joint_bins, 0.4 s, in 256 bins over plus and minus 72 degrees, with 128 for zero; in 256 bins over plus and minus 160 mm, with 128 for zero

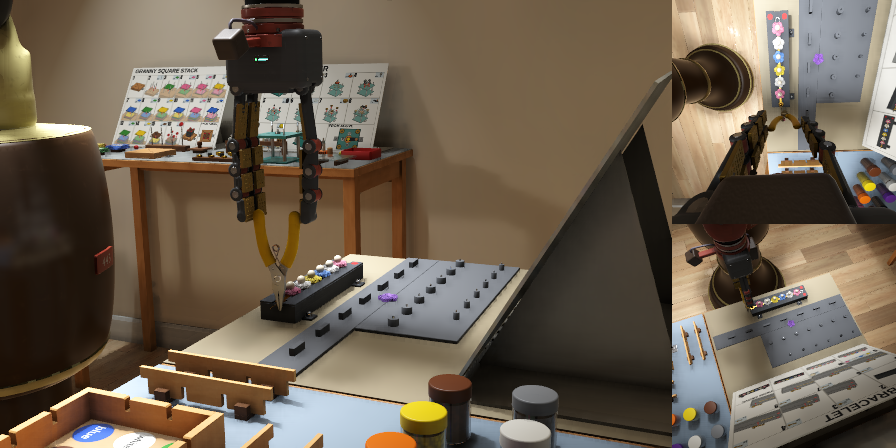R joints 27 11 37 95 0 37 -98, 498 -237 136, 0 0 -100, 95 -32 0, 55. Torso joints 255. Camera 636 -1063 287, -9 97 -21, 100 9 -2

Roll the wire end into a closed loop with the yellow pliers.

127 128 128 128 127 128 134 105 128
